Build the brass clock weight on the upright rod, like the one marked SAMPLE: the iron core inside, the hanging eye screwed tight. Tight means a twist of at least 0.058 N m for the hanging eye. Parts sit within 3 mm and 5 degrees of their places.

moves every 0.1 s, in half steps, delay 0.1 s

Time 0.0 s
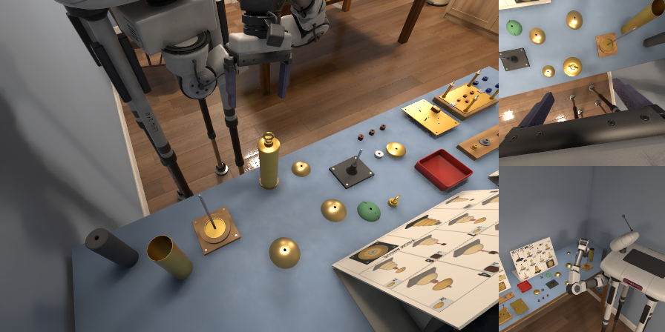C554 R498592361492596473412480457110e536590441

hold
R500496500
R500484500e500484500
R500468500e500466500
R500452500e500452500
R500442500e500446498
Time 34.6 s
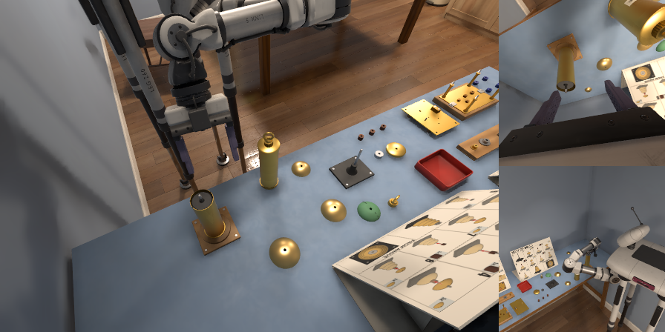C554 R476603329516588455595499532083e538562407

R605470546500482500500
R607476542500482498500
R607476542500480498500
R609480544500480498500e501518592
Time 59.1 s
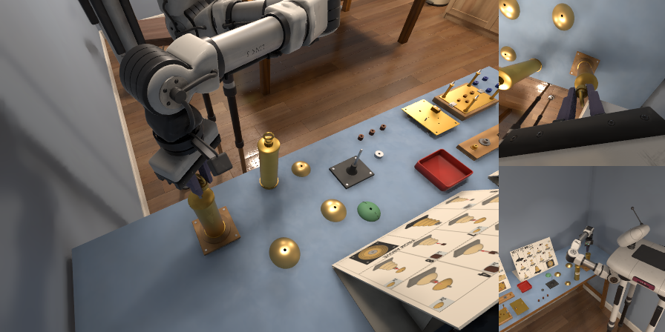C554 R469605315500600500453500412021e526558384

R494520500500466500500
R498508500500428500500
R500502500500398500500
R500498500500388500500e496476506
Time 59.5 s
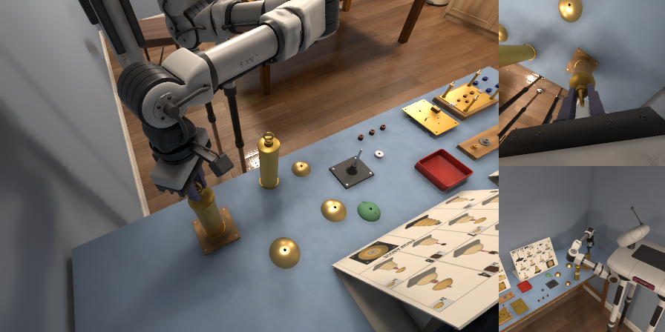C554 R467609315500600500478500402021e526557383

R500500500500410500500
R500502500500450500500
R500500500500482500500
hold
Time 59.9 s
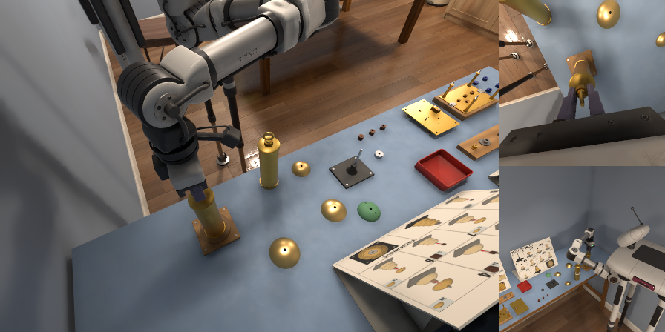C554 R467609315500600500538500408021e525553384

R500498500500498500500
R500500500
hold
hold
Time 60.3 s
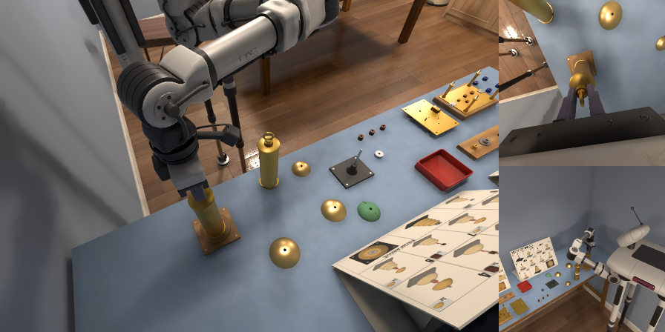C554 R467609315500600500539500408021e525553384

R500502500
R500506500
R498510498
R498510500
R500508500
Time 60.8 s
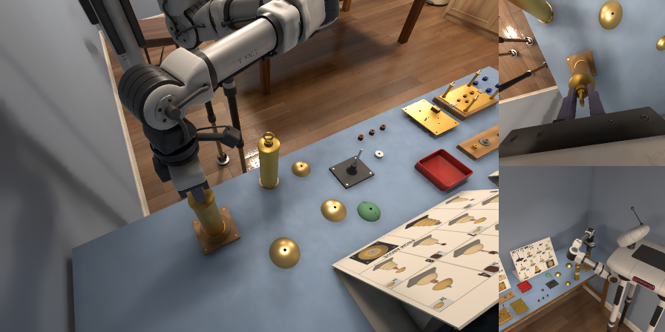C554 R466610315500600500539500408021e525554384

R502506500
R500506500
R498506500
R498504500
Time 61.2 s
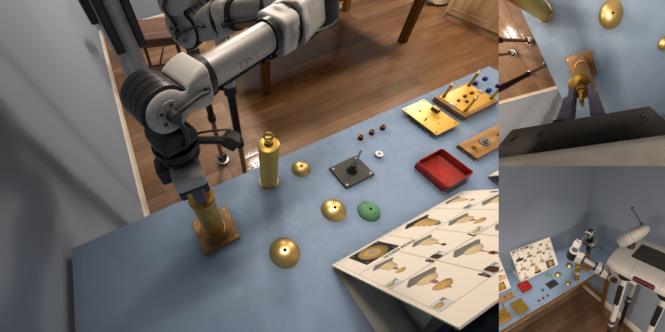C554 R467611315500600500539500408021e525554384

R502504498
R502504500
R502506502
R500506502
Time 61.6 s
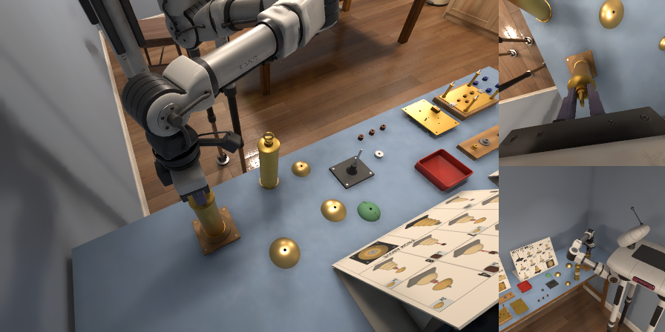C554 R466612315500600500539500408021e525555384

R498506500
hold
hold
R502506500
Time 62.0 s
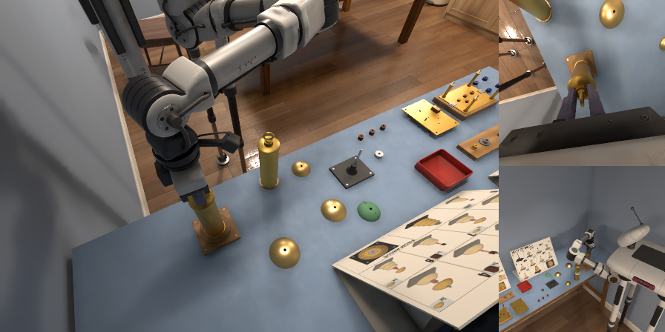C554 R466613315500600500539500408021e525555383

hold
hold
hold
R500506500500544500500
R502506500500590500500
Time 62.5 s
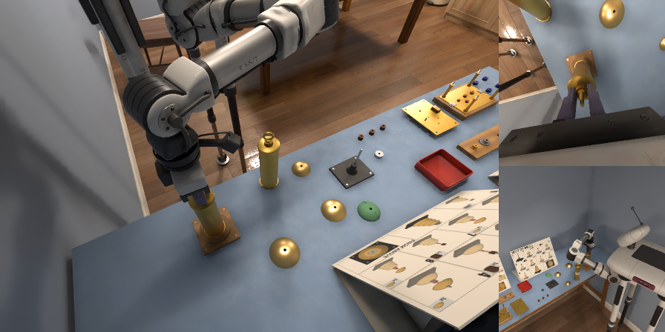C554 R466613315500600500538500408021e525555384

R502506500500618500500
R502506500500620500500
R500506500500622500500e504530494
R500506500500622500500
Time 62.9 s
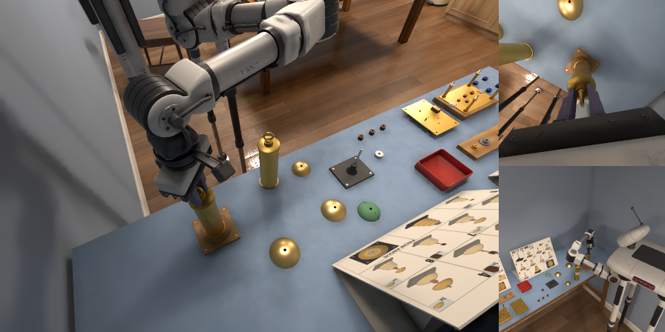C554 R467613315500600500462500407021e526559383

R500506500500620500500
R500506500500620500500
R500506500500620500500e502530494
R502506500500622500500
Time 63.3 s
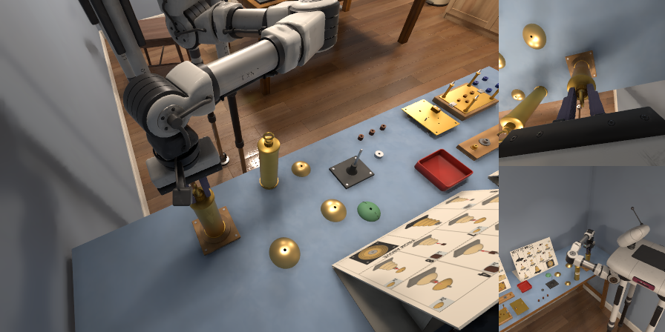C554 R467613315500600500406500465021e526564382

R502506500500622500500
R502506500500622500500
R500504500500620500500
R500506500500620500500e500500500
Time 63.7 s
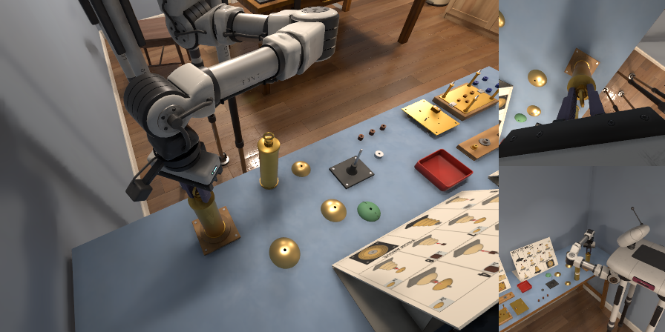C554 R467613315500600500411500545021e527568381

R500506500500620500500e500490502
R500506500500622500500
R500506500500622500500
R500506500500620500500
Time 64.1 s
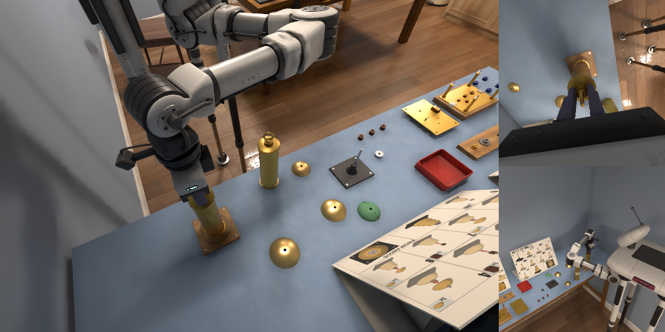C554 R466613315500600500483500598021e527569381

R500506500500620500500
R500506500500622500500e500490502
R500506500500622500500
R502506500500620500500
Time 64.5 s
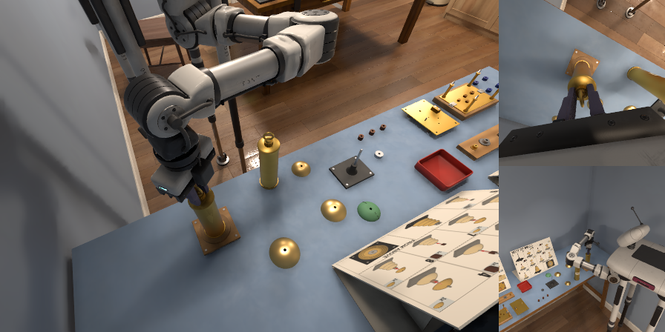C554 R466613315500600500552500585021e527569381

R502506500500620500500
R500506500500622498500e500508498
R500506500500622498500e500482504
R500506500500620500500
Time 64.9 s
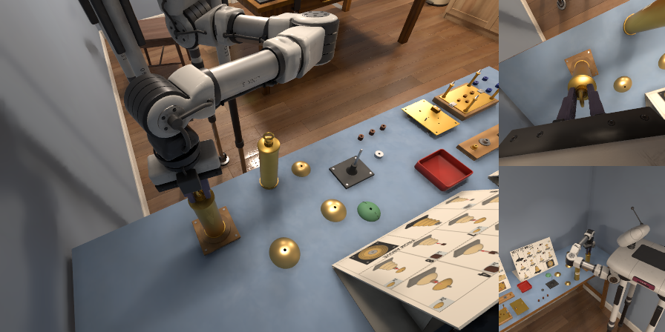C554 R466613315500600500598500520021e527570380

R502506502500616500500
R502506502500606500500
R500506502500570500500
hold
